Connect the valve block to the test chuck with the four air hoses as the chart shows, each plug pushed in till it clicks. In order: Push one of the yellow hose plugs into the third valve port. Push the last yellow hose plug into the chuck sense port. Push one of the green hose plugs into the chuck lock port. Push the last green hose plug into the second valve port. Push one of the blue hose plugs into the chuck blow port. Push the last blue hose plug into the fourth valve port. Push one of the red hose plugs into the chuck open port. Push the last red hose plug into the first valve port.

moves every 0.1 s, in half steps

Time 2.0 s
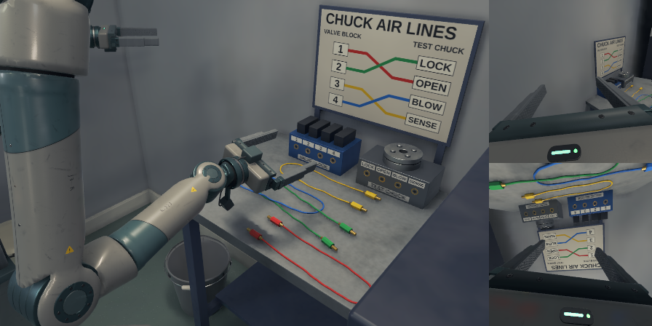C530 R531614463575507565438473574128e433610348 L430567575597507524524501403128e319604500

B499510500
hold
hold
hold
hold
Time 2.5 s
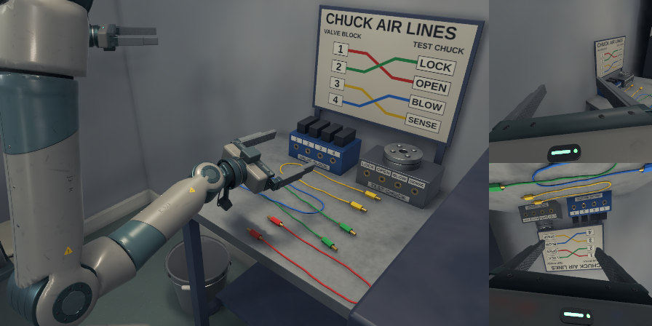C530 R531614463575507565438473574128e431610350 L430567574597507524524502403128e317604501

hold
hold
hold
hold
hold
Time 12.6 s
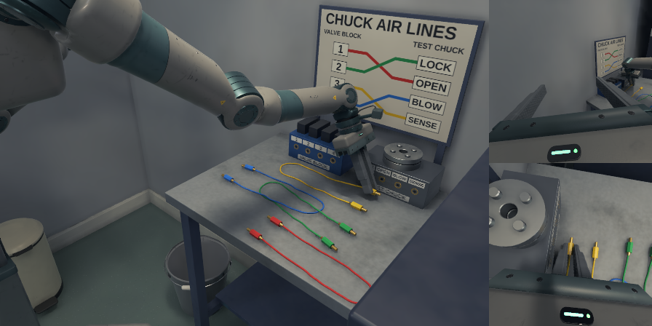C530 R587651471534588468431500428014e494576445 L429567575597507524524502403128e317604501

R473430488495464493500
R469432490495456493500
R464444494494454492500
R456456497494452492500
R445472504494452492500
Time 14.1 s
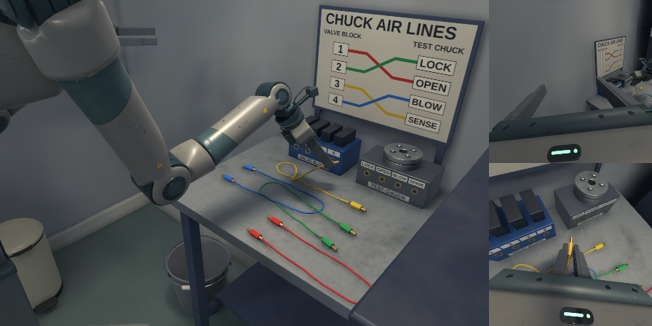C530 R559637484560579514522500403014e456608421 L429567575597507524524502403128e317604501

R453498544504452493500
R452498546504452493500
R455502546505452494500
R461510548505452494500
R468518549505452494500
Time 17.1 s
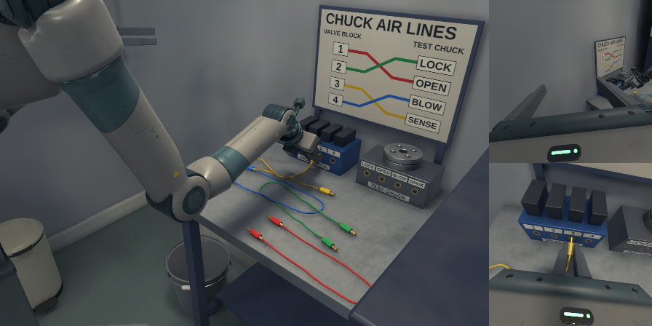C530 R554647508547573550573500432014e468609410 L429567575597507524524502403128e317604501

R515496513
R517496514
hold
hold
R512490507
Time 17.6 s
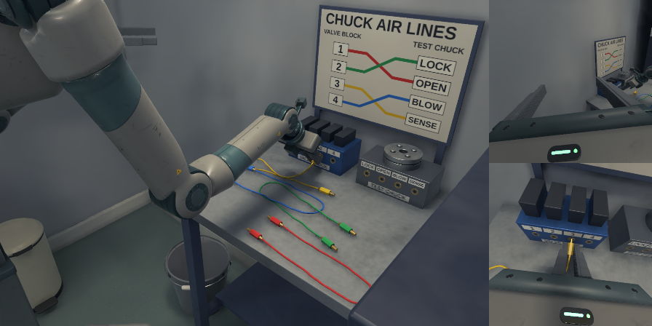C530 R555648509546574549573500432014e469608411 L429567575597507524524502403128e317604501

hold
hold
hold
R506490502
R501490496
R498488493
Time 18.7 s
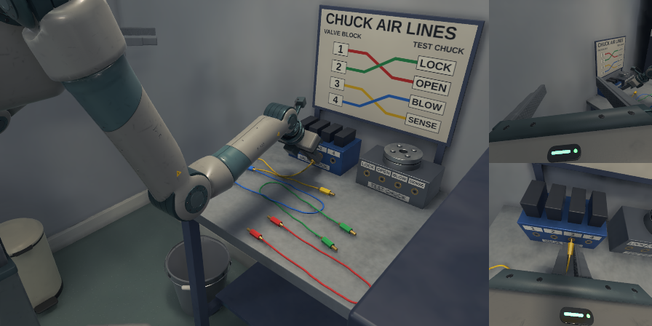C530 R555647508546573550573500432014e468609410 L429567575597507524524502403128e317604501

R506488502
R509490505
R511490506
R514490509
hold
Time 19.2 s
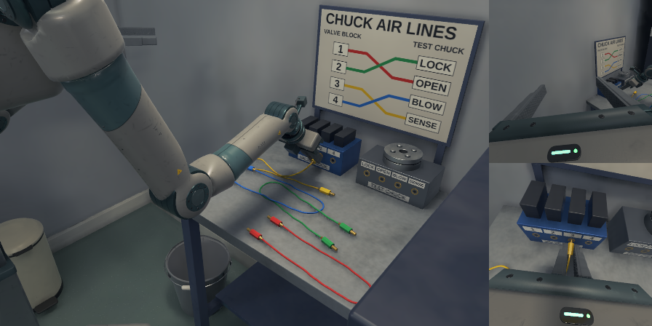C530 R555647509546574550573500432014e469608411 L429567575597507524524502403128e317604501

hold
hold
hold
R503492497
R498492493
R495496491
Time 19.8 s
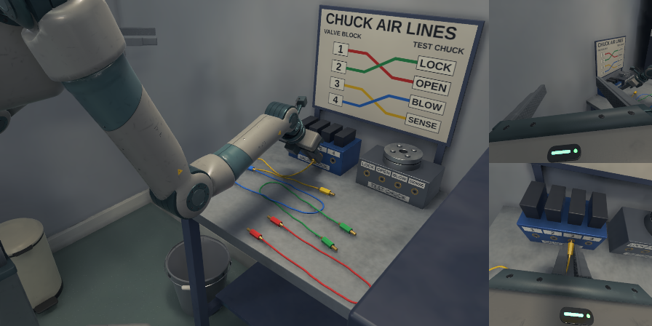C530 R555647509546573550573500432014e469608411 L429567575597507524524502403128e317604501

R492500488
R493502489
hold
R495504493
R498504496
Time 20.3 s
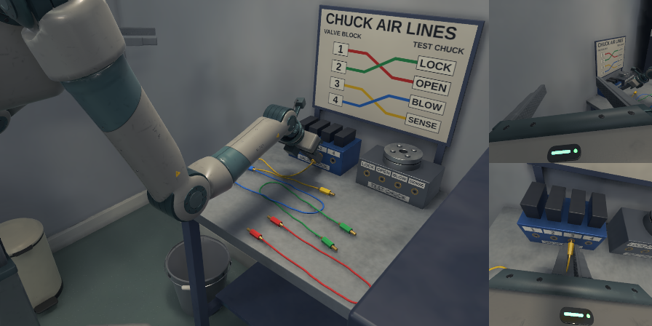C530 R555647509548572551573500432014e468609410 L429567575597507524524502403128e317604501

R501504498
R503504500
R506504502
R508504506
hold
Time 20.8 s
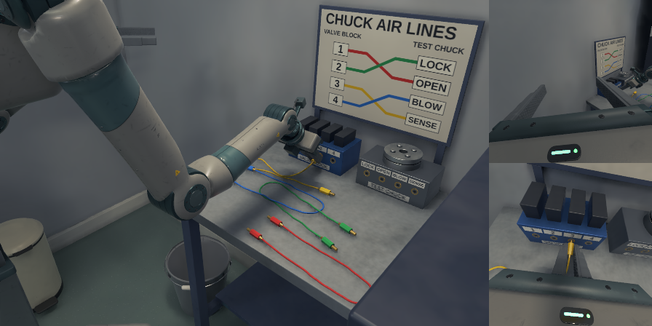C530 R555647509547572551573500432014e468608410 L429567575597507524524502403128e317604501

hold
hold
R501504498
R498502493
R495496491
R492492488
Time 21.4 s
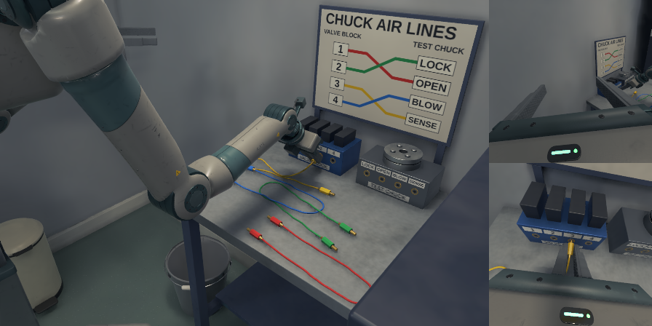C530 R555647509547572551573500432014e468609410 L429567575597507524524502403128e317604501

R490488490
R492486491
R495486496
R498488499
R503490503
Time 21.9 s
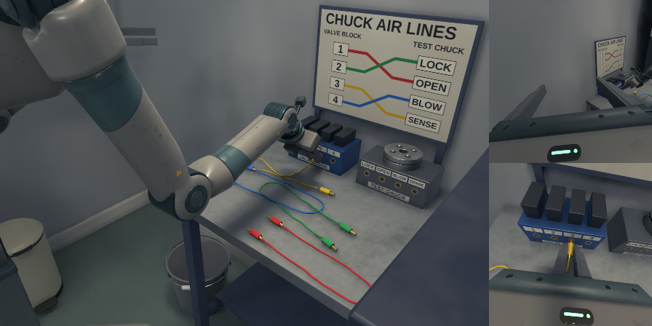C530 R555647508547573550573500432014e468609410 L429567575597507524524502403128e317604501

R505490504
R508490506
R511490509
hold
hold
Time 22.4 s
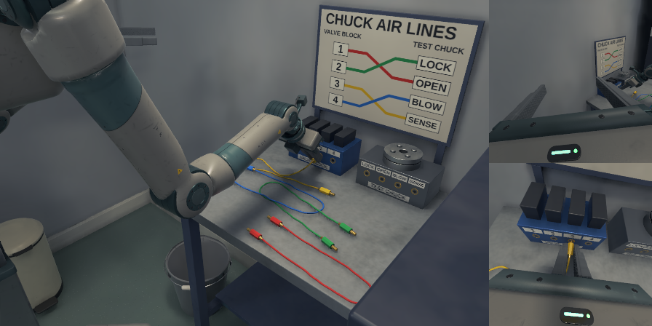C530 R555647509546574549573500432014e469608411 L429567575597507524524502403128e317604501

hold
R509492508
R512494510
R515494513
R520494516
R522494521
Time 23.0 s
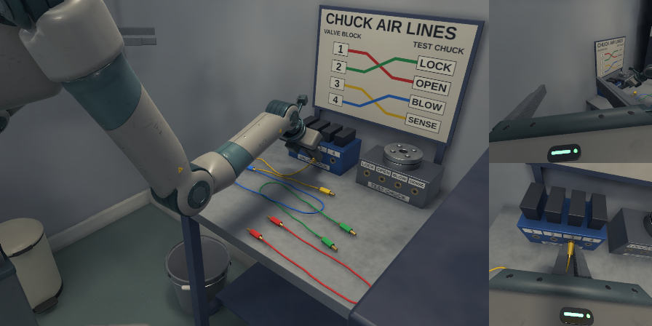C530 R556646509546574549573500432014e470607412 L429567575597507524524502403128e317604501

R525494523
R524494522
hold
R512494510
R504494501
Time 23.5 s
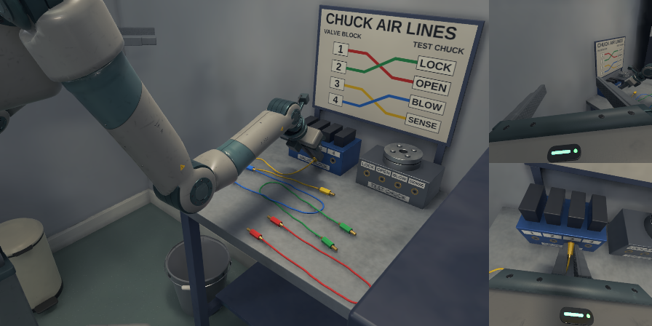C530 R556646510545575549573500432014e471607413 L429567575597507524524502403128e317604502

R503494500
hold
hold
hold
hold
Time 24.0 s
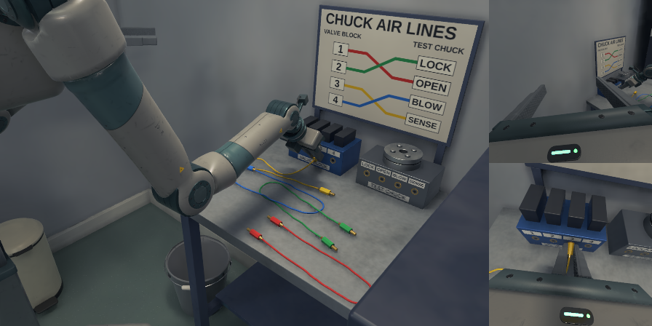C530 R556646510546573550573500432014e470607412 L429567575597507524524502403128e317604501

hold
R506496505
R509496508
R512494510
R514494511
R515494513
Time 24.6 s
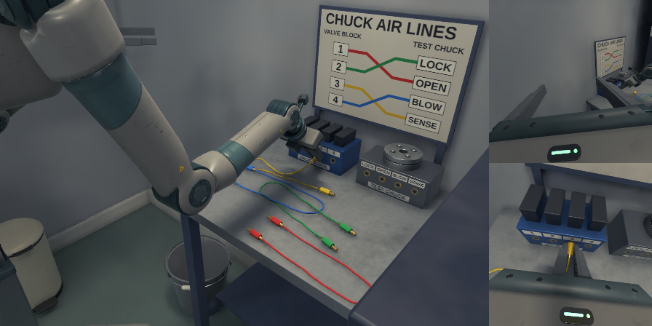C530 R556646510546574549573500432014e471607413 L429567575597507524524502403128e317604501

hold
hold
hold
R509494505
R503494500
R500494497
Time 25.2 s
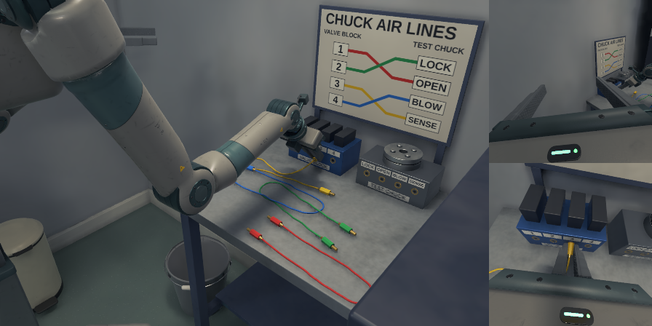C530 R556646510546574549573500432014e471607413 L429567575597507524524502403128e317604502

R498496496
R498496496
hold
hold
hold
R501496498
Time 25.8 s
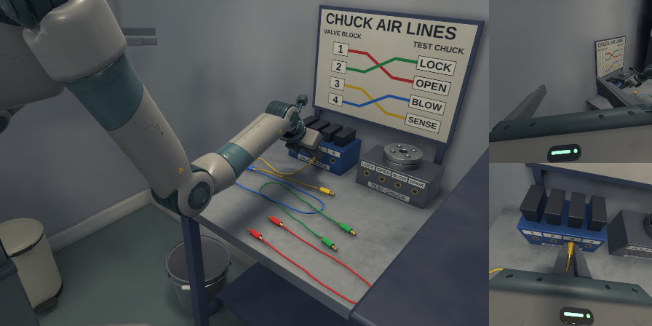C530 R556646510547573550573500432014e470608412 L429567575597507524524502403128e317604501

R503496500501500498516
hold
hold
hold
R500498497
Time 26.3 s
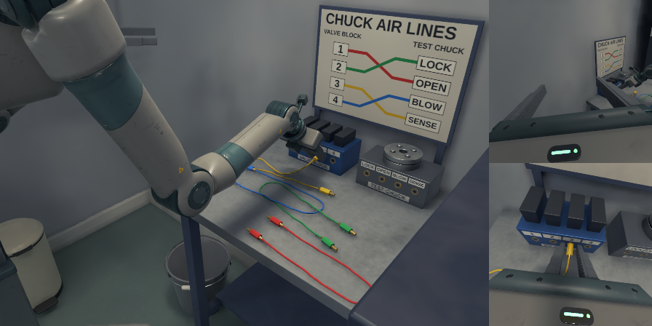C530 R557646510547572550573500432030e470608412 L429567575597507524524502403128e317604501

R495482491
R490464484500502500500
R488458477500512503500
R490460471499524504500
R494468469496536507500
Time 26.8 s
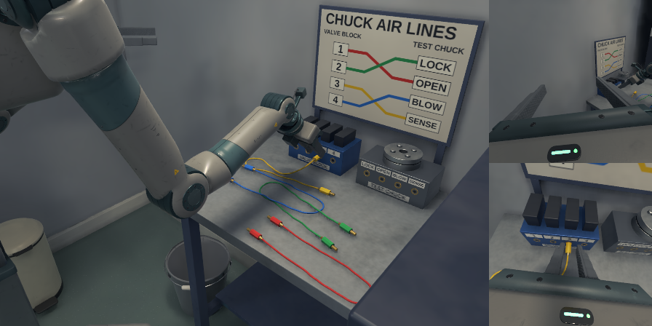C530 R555640507550573547567501426030e467608412 L429567575597507524524502403128e317604501

R498476467496544507500
R501480467495546509500
R504486464495548509500
R505488463496548507500
R506492461498550509500
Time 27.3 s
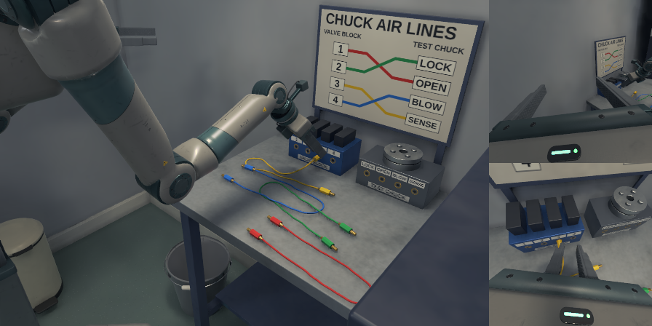C530 R556637500557577527540502408030e459607422 L429567575597507524524502403128e317604501

R506494461498548509500
R505496463497548510500e503480541
R506498461497548510500e517482530
R506498461498548509500e520480529
R507500459498548509500
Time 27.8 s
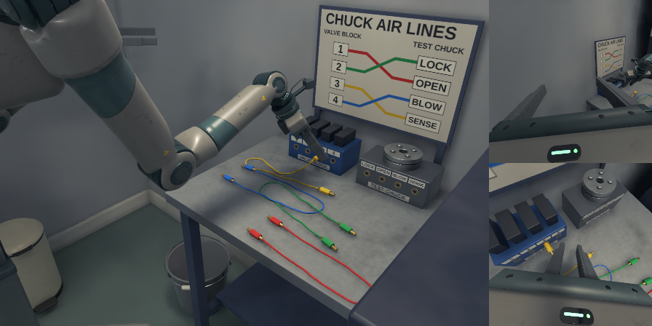C530 R557636492557582506507503400030e459603430 L429567575597507524524502403128e317604501

R506502461500548510500
R506502464500548510500
R506504464500548510500
R506506464501548508500
R506510464501548508500
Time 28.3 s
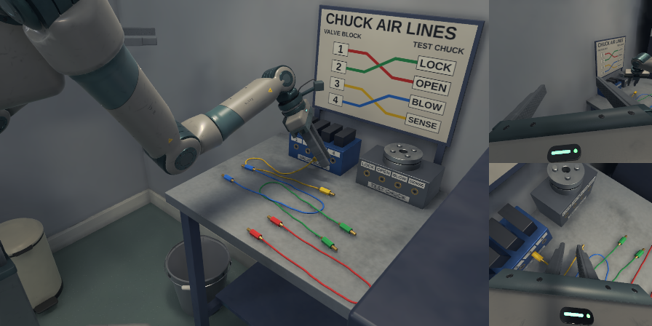C530 R559637485551585487472502404030e461598438 L429567575597507524524502403128e317604501

R505512465501548508500
R504516467501548508500
R503520468501546508500
R506524471502542507500
R505526475502532504500
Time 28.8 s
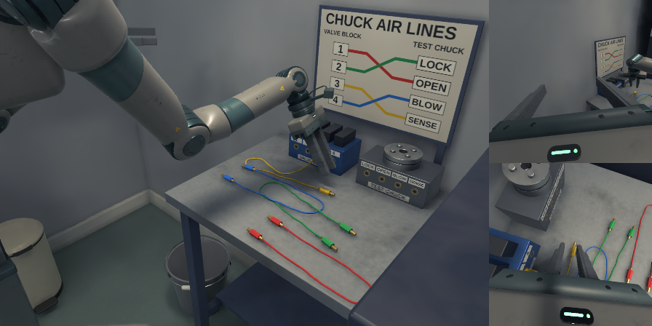C530 R560642479539588473443500418030e466593444 L429567575597507524524502403128e317604501

R503528477500522503500
R501524483
R502516488
R501508493
hold
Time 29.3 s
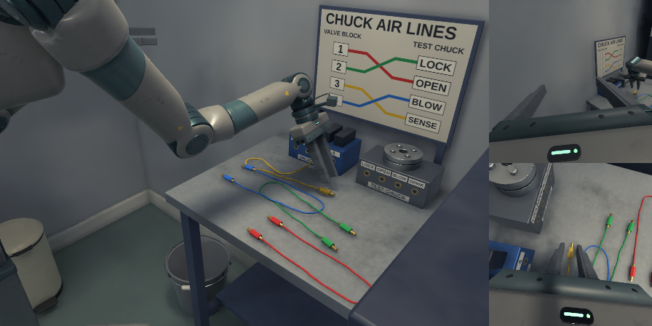C530 R560646477536588470437500422030e468592445 L429567575597507524524502403128e317604501

hold
hold
R491514498
R484530500500502500500
R482542500500504500500
R487544500
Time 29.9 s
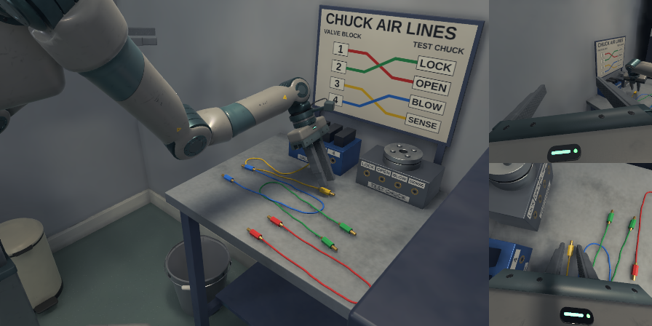C530 R558650477536588470437500423030e467592444 L429567575597507524524502403128e317604501

R491538498
R497530497
hold
R500508497
hold
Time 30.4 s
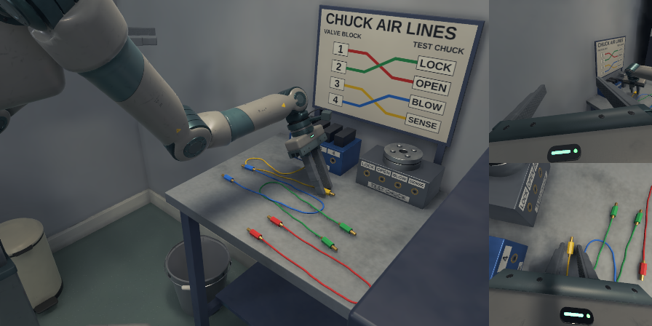C530 R557656477536588470436500423030e467593444 L429567575597507524524502403128e317604501

hold
R500498497500500500470
hold
hold
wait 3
R502480494
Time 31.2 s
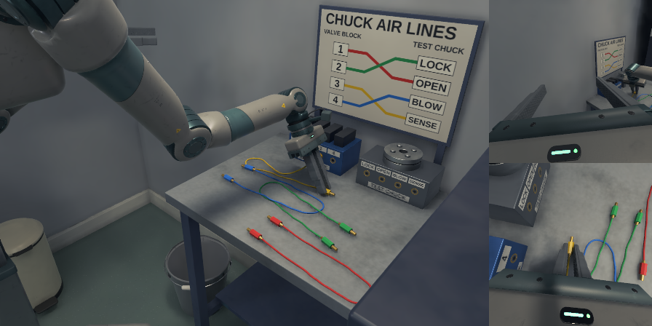C530 R557656477536588470436500423014e467593444 L429567575597507524524502403128e317604501

R505460494503496500500
R508442491503484500500
R509434489500472500500
R515432484498462499500
R525436479498456499500
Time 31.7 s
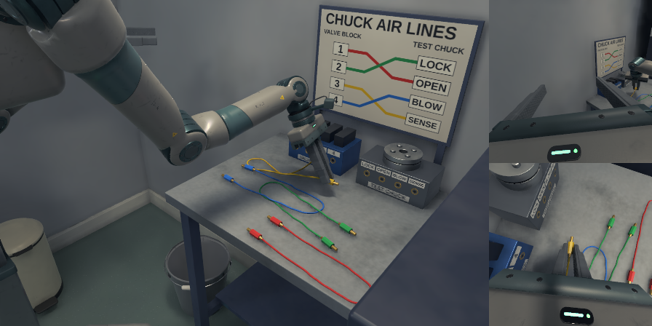C530 R559645476540588475446500416014e464595441 L429567575597507524524502403128e317604501

R536448472500452500500e515526453
R543460466500452500500
R550474461500452500500
R554484459500452500500
R557492456500450500500
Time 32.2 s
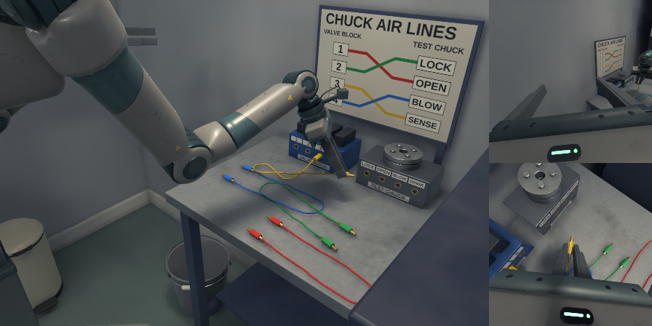C530 R568638470546588490478500402014e468600431 L429567575597507524524502403128e317604501

R558496454500450500500
R558498454500450500500
R555498455500450500500
R555498455500450500500
R555496455503450500500
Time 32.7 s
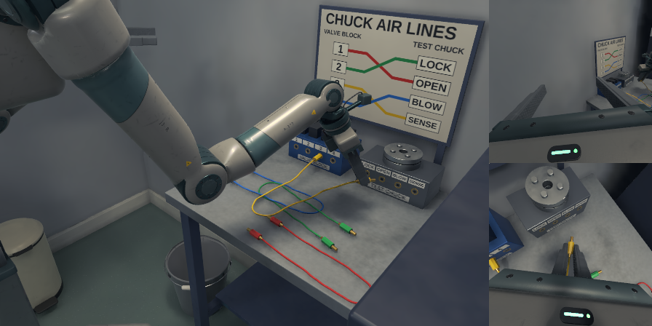C530 R579638461546588506514499401014e478603416 L429567575597507524524502403128e317604501

R555496455503452500500
R555498455503452500500
R554498456500450500500
R557500456500450500500
R560504461500450500500
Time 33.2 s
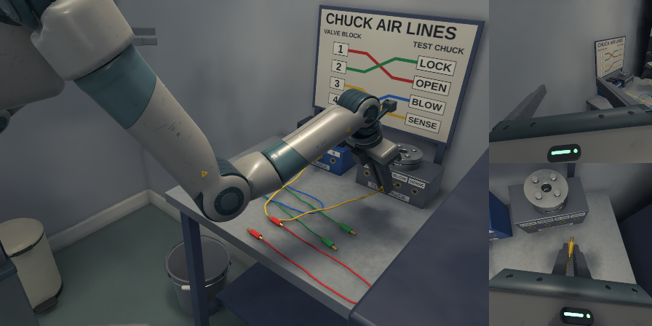C530 R591638452541589522547500412014e490602400 L429567575597507524524502403128e317604501

R559512468502452501500
R554526485503456500500
R547540500501460498500
R540542517501474498500
R536532529501486498500
